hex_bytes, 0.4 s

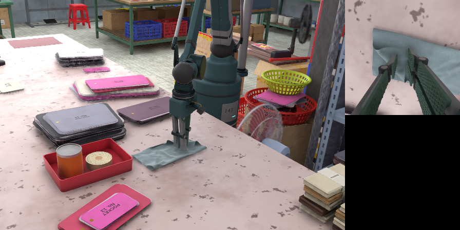R 68 725 1358, 4 100 6, -59 7 -80, 27. Camera 1515, 1 41 91, 100 -3 0

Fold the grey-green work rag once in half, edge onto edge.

80B7FC8BB7D88047FED5D
